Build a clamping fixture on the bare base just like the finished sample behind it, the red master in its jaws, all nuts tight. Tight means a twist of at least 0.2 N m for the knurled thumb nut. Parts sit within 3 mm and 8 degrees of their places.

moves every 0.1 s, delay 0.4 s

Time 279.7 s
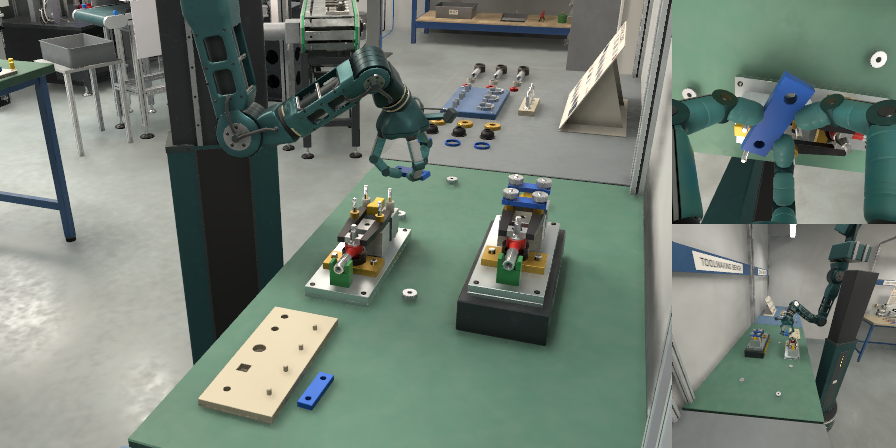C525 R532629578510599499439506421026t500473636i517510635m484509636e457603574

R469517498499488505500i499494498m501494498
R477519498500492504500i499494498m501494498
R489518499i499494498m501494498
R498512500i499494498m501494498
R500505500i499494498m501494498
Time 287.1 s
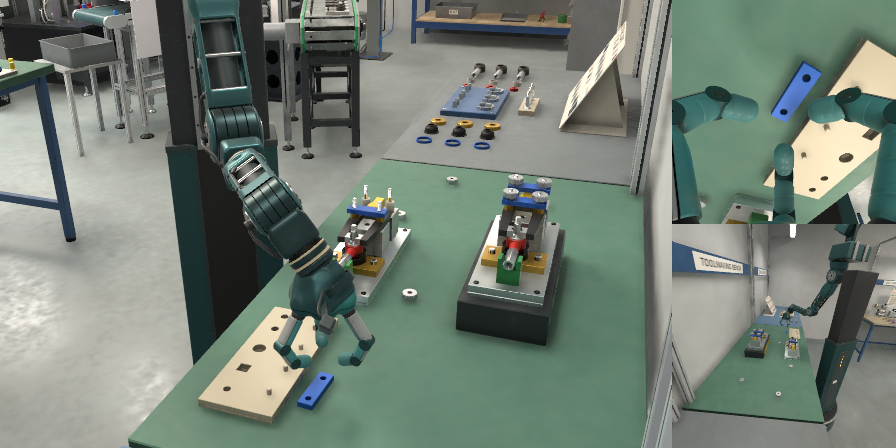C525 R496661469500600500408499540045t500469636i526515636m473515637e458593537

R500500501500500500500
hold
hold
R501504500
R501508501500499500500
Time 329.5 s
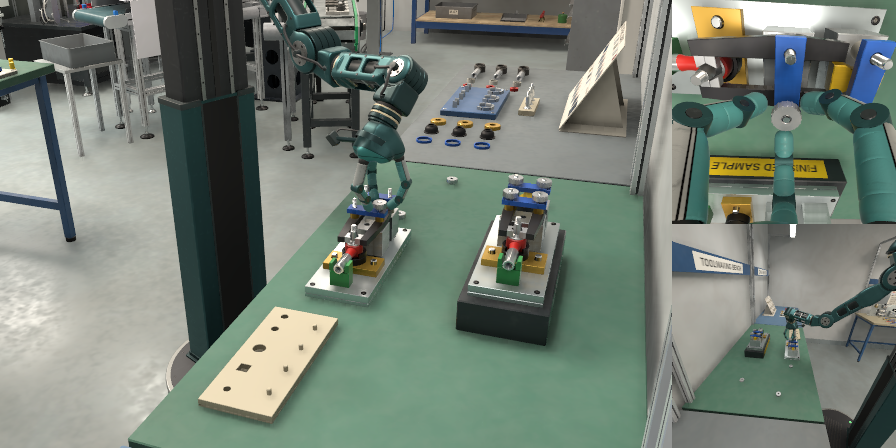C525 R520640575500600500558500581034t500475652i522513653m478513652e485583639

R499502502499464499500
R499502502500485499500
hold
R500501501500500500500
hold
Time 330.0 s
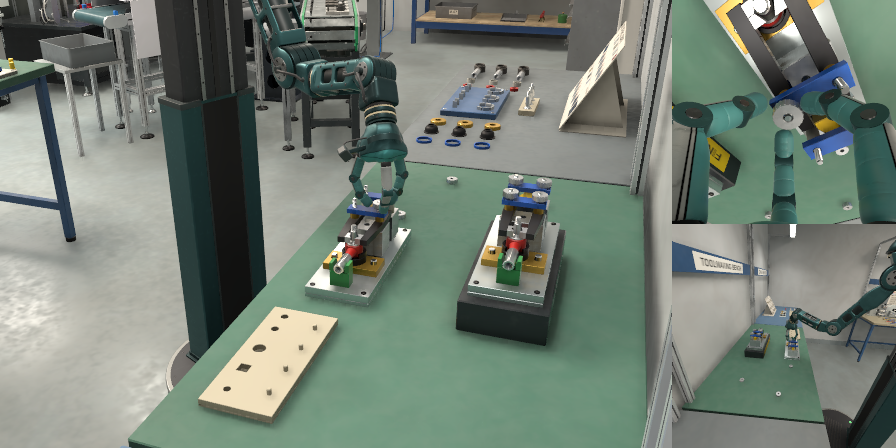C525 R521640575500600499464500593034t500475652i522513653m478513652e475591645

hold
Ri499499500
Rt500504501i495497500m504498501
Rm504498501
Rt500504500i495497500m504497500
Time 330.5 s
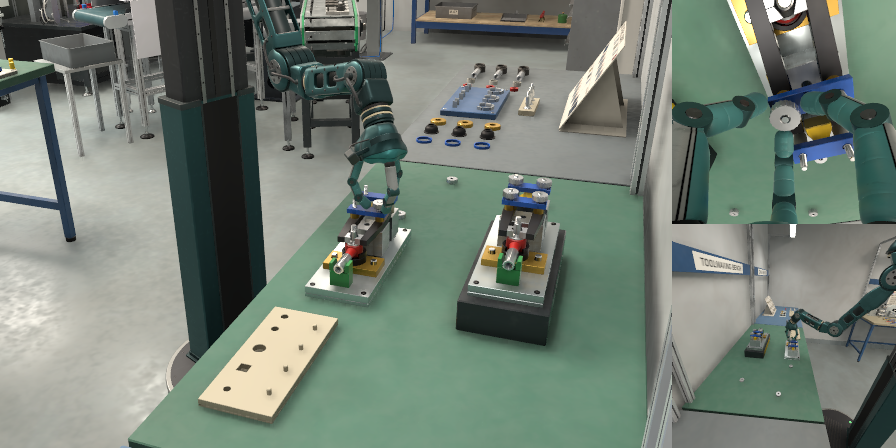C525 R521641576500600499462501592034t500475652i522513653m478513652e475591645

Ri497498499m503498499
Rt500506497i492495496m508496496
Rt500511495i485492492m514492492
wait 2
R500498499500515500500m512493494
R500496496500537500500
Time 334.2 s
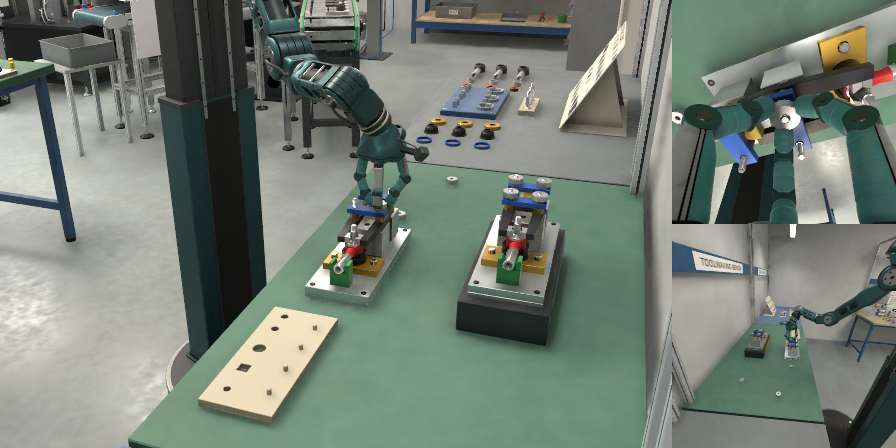C525 R521641576498600501401498483020t500482651i516510652m484509652e474583631

R499500501498538498500i479490488m520492489
R500500501499518499500i479490488m519492489
R500500500i479490488m519492489
Rt500510495i482492490m516494491
Rt500507497i486494493m513496494
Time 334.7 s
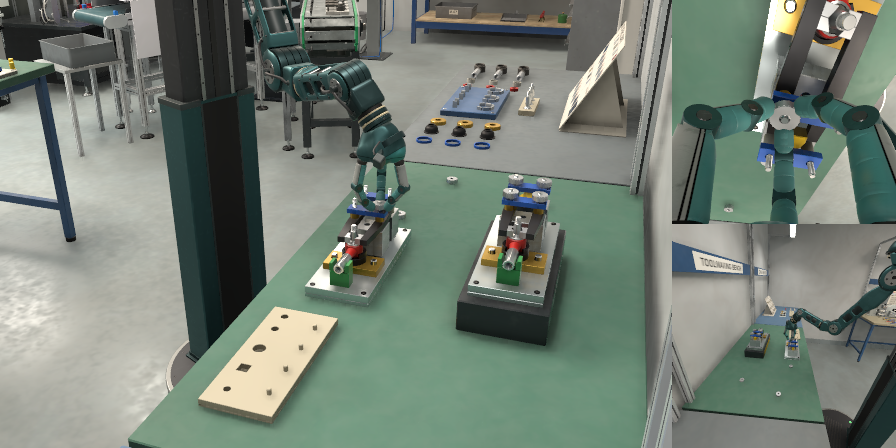C525 R521641576500600500425500566020t500482651i516509652m484509651e472591643

Rt500503499i493497497m506498498
Rt500501500i499500500m501500500
Rt500499500i501500500m499500500
Rt500499500i501501500m499501500
Rt500498499i501501499m499501499
Rt500497499i502501499m498501499
hold
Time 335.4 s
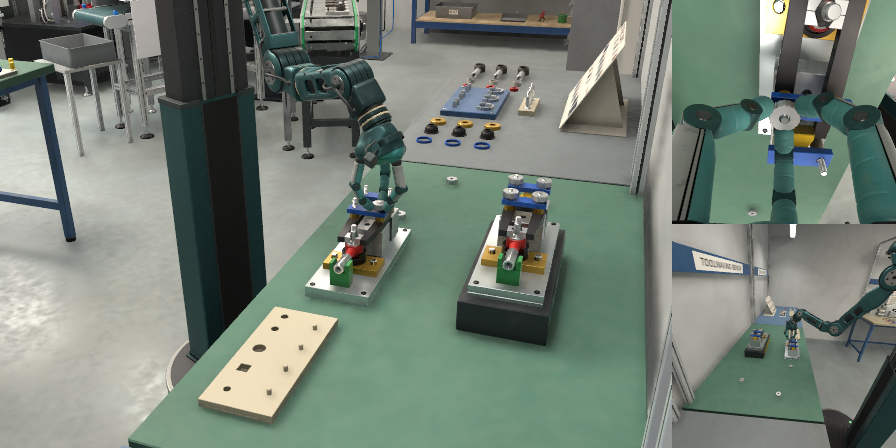C525 R521641576500600500428500569025t500480652i518511653m482510652e472591643

Rt500499500i502501500m498501500
R501499500500486500500t500499501i502501501m498501501
R503497499500465500500t500498501
R503497498500452500500t500498501
R501498499500449500500m499501501
R499499501500448500500
R499499502501448499500
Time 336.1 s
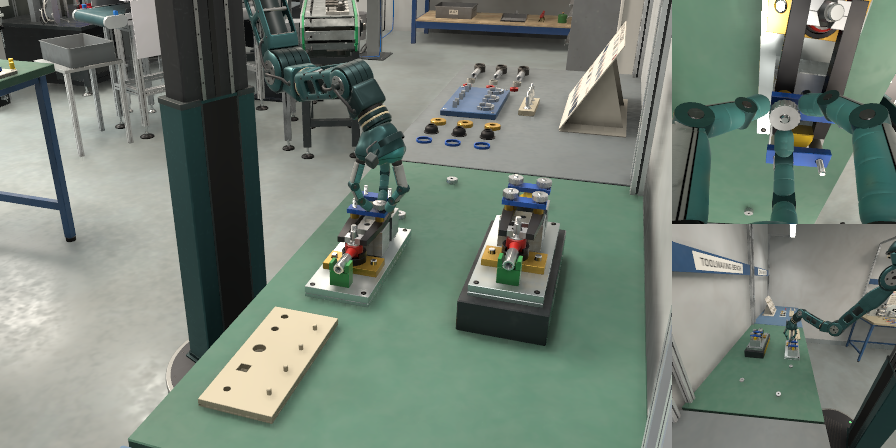C525 R521641576500600500418500557031t500477652i521512652m479512652e472590641

R499499503501448499500t500499500
R499500504500448500500
R499500503500452500500
R499499501501459500500
R500499500501463500500
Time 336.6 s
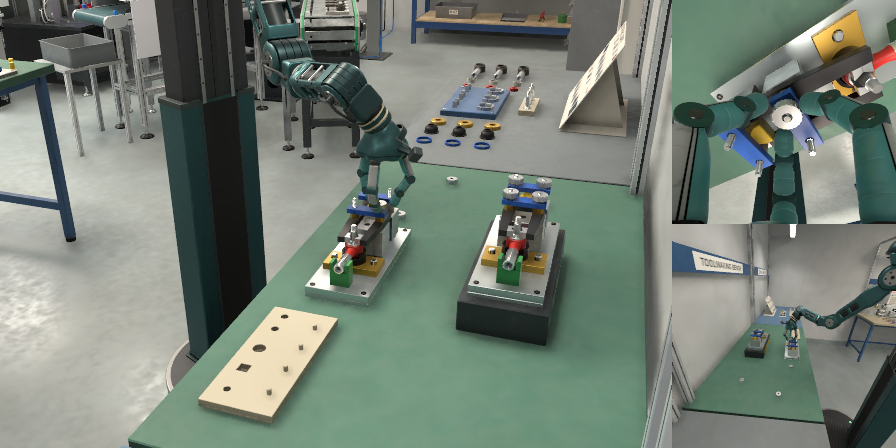C525 R521640576500600500406500465033t500475652i521512653m478513653e475580628

R500499500498459500500
R499498499494453499500e518469489
R499499499493449498500e517477496
R499499500494448500500
R499498501495448502500e516492504
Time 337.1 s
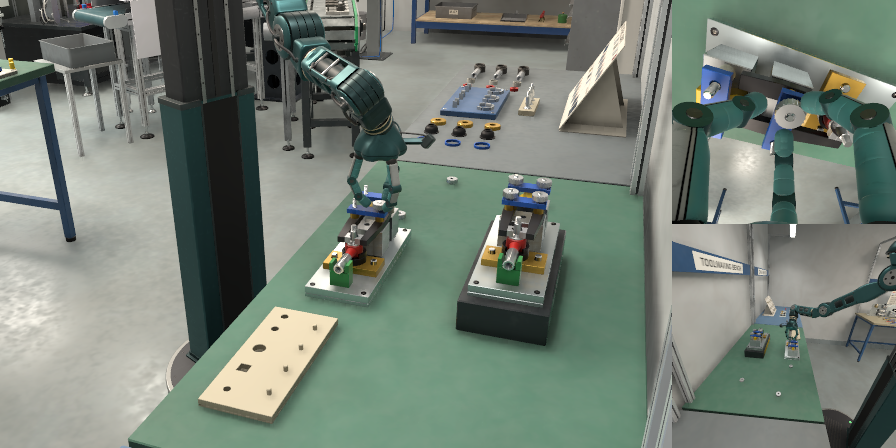C525 R521640577500600499462500408034t500474652i522513653m478513653e484561616

R499499500496449504500
R499500499498449505500
R500501500500448506500e513503511
R500501499502448506500e510510513
R499501500504449506500
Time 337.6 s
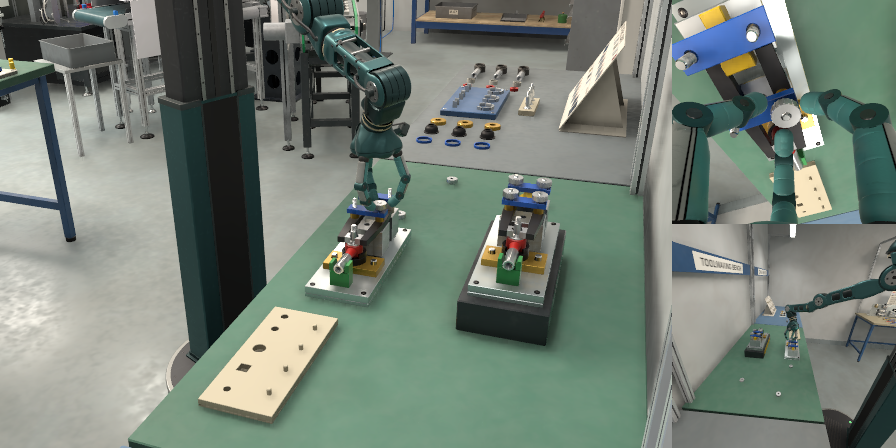C525 R520639577506599492553490416034t500474652i522513653m478513653e493555617

R498501500504454505500
R498501500501462503500
R499501501500467501500
R500501500500463500500
R502500498500455500500
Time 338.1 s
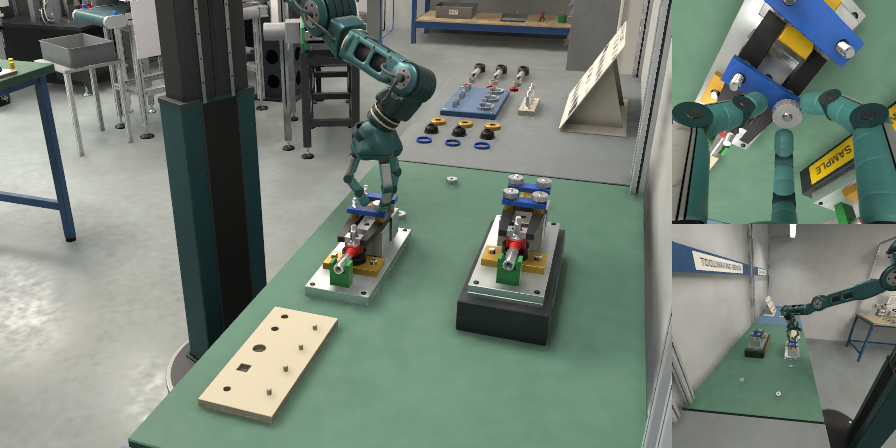C525 R519640576501600499600499496034t500474652i522513653m478513653e496563625

R503500498500450500500
R503500498500449500500
R502501499500448499500
R501501499499448499500
R501501500499448500500
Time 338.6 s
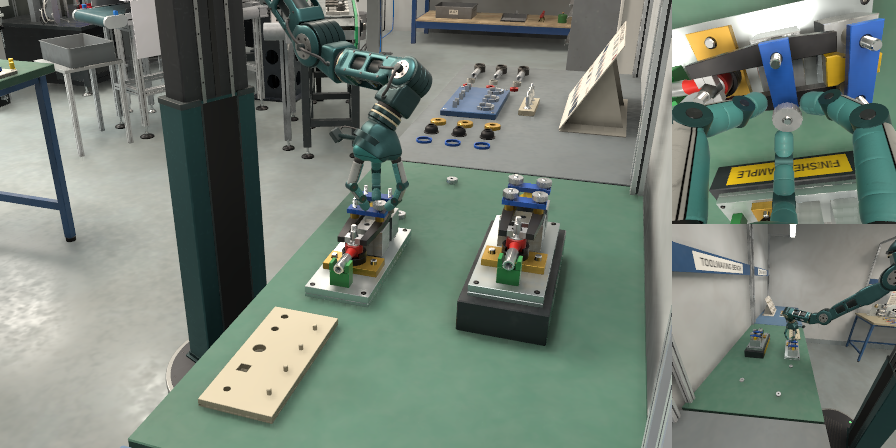C525 R520640576500600500575500566034t500474652i522513653m478513653e488580637

R500501501500448500500
R500502502500460499500
R499503502500481499500
R499502502500495500500
hold
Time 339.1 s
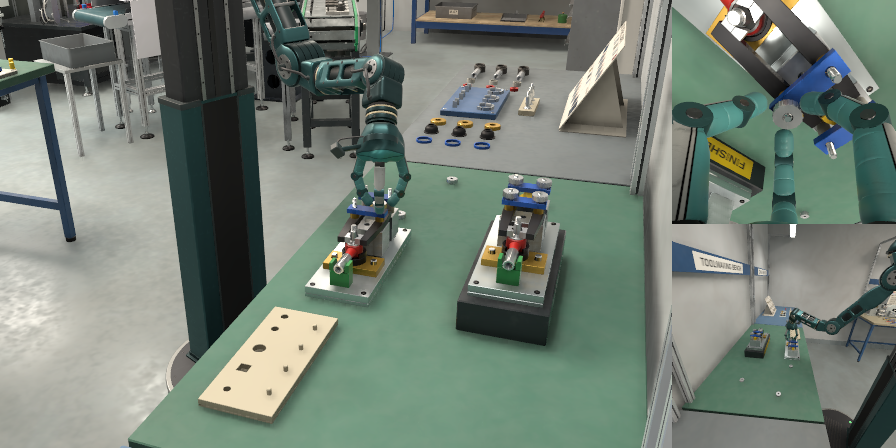C525 R521640575499600500488500599034t500474652i522513653m478513653e477590644

hold
hold
Rt500502501i497498500m503498500
Rt500504501i495497500m505497500
Rt500505500m505497500
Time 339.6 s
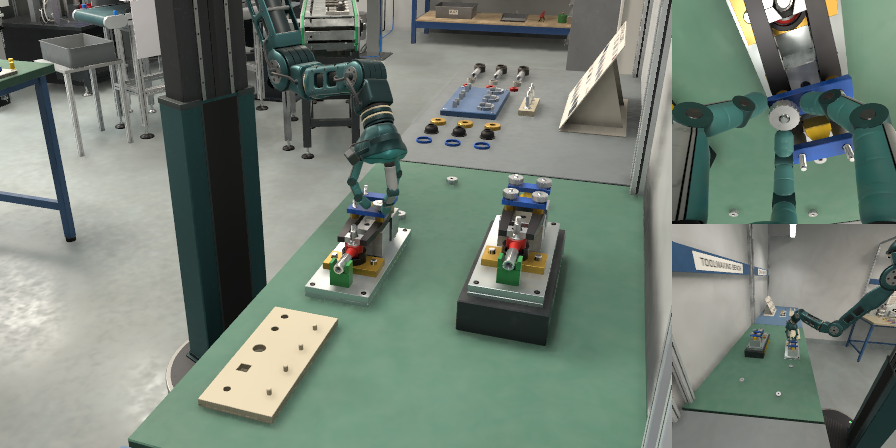C525 R521641576500600500462500592034t500474652i522513653m478513653e475591645

Rt500502499i498499499m502499499
Rt500506498i493496497m507496497
Rt500511495i486492493m514492493
Rt500517492i479488488m520488488
hold
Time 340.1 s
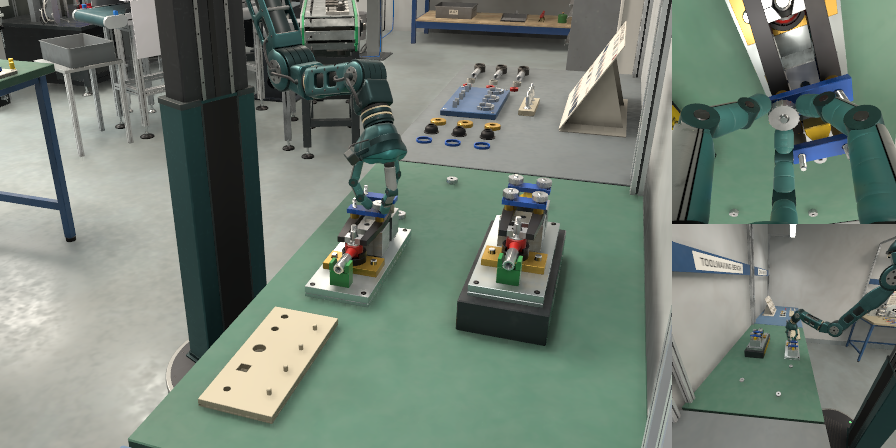C525 R520641576500600500462500592024t500479652i517510652m483510652e475591645

R500499499500504500500t500515493
R500498497500522500500
R500497496500541500500
R500497496499550500500
R499497497499552500500
R498497498499552500500
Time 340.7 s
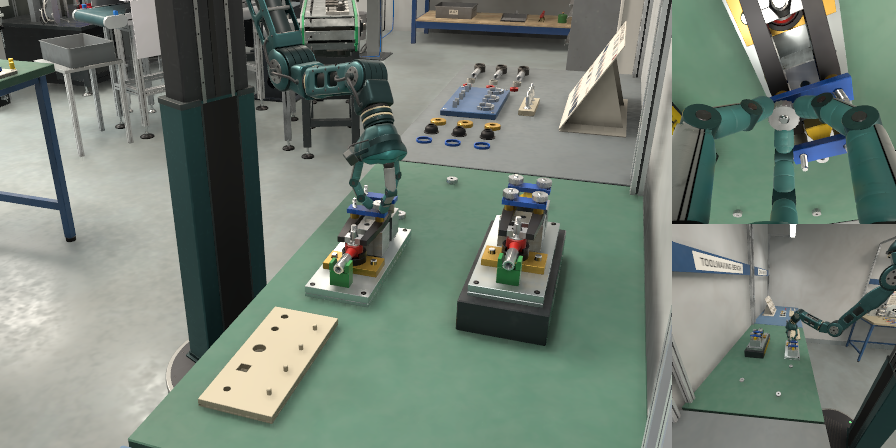C525 R520641576500600501475499597020t500481651i516509652m484509652e476590645

R497497499499552500500
R495497501500553501500
R494496502500551501500
R494496502500544501500
R495497501501536501500
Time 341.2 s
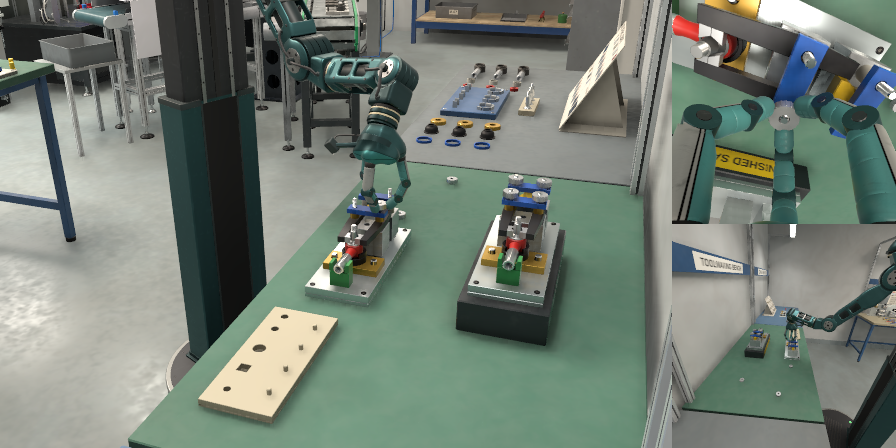C525 R520641576501600500564500577020t500482651i516509652m484509652e487582638

R496497501501532500500t500513494m521489488
R496498501499537498500
R497498501497545495500
R498498501496551494500
R498497502498553494500
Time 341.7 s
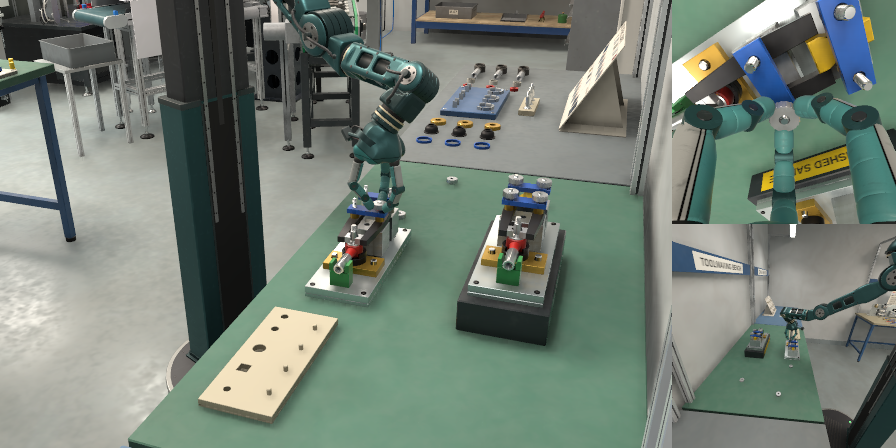C525 R520641576501600499599500510020t500482651i516509652m483510652e495565627

R498497501500552494500i480490488m520489488
R499498501503552494500i479490488m521489488
R500498501504552495500t500512494i480490488m520490488
R500498501505552496500i480490488m520490488e483507492
R500499502507552498500i480491488m519490489e483510496
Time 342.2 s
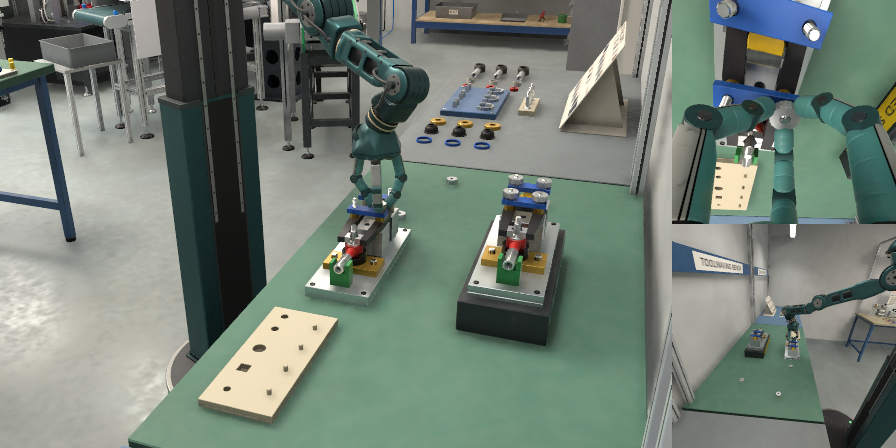C525 R520641576505599490569489428020t500482651i516509652m484509652e493557619

R500498503509553501500i480490488m519491489
R501498504507547501500i479490487m519491489
R500498504504539500500i478490487m520491489
R500497506501533498500i478490487m520491489
R500497505500534498500i478490488m520491489
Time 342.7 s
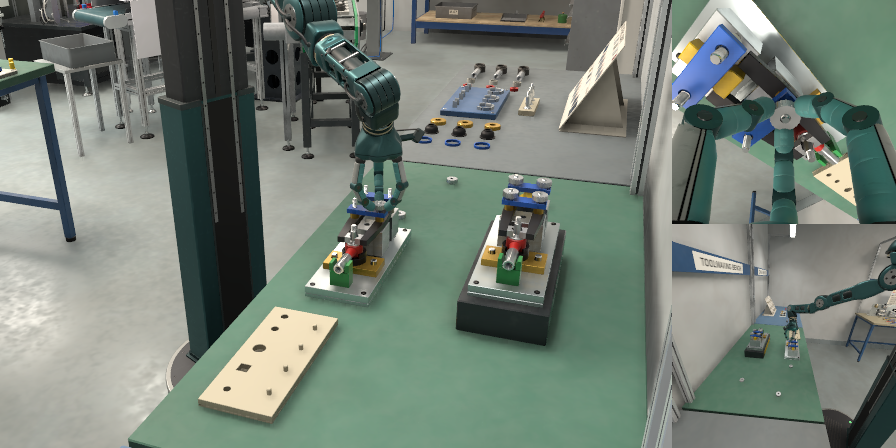C525 R520641576500600496478496402020t500482651i517510652m484509652e486558615

R501498503500541499500i478490488m520491489
R502498501501548499500i478490487m520491489
R502498500500552499500i477490487m520491489
R503498499499553499500i477490487m520491489
R503498498499552499500i478490487m520492489
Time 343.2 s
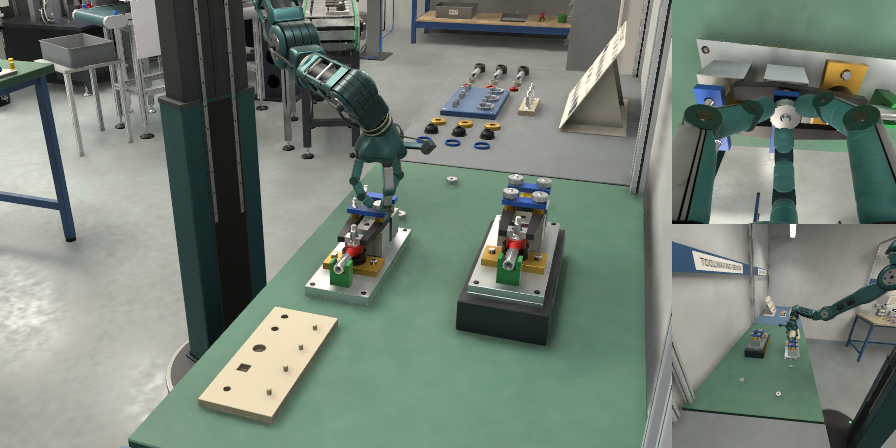C525 R521641576499600499420498440020t500482651i517510652m484509652e477576625

R502498498499552498500i478490487m520491489
R500500499498552499500i478490487m521492489
R499501500498546499500i478490488m521492489
R499501500498526499500i478491488m521492489
R500500500499508500500t500513494i478491488m521492489
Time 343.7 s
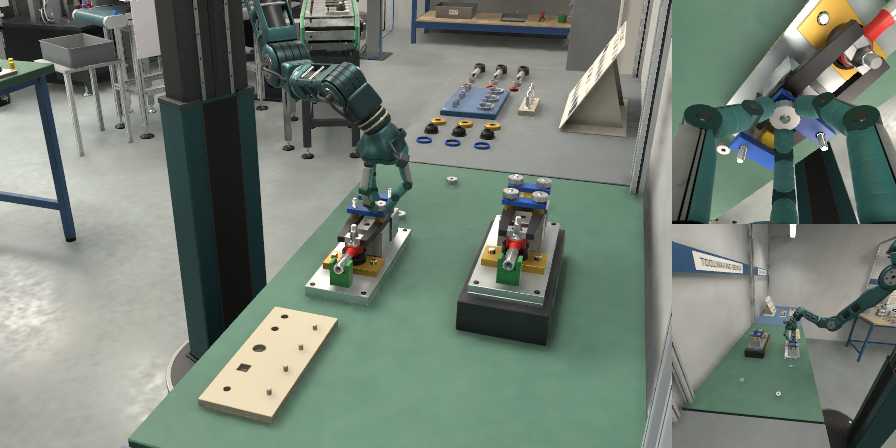C525 R521641576499600501409499542020t500482651i516509652m484509652e472588638

Ri478491488m521492489
Ri478491488m521492489
Rt500509496i485494492m514495493
Rt500502499i496498499m504499499
Rt500499500i501500500m499500500
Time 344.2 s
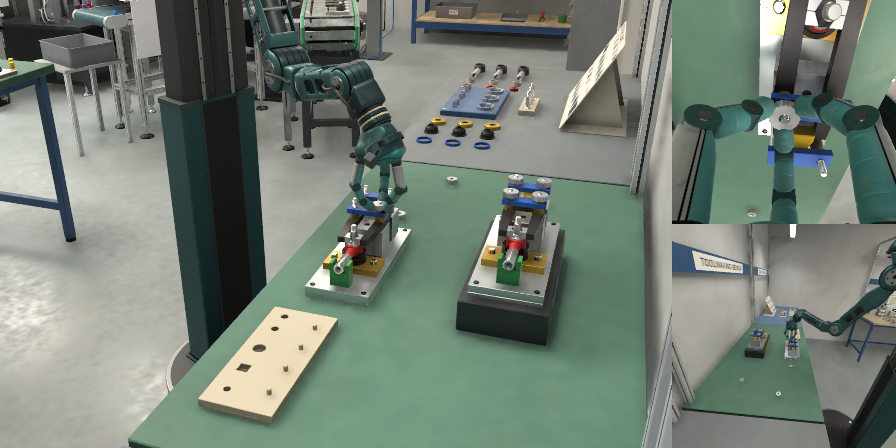C525 R521641576500600500428500569020t500482651i516509652m484509652e472591643

Rt500499500i501501500m499501500
R499501500t500498500i501501500m499501500
Rt500498500i502501500m499501500
Rt500497500i503501500m498501500
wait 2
Rt500499500i501501500m498501500
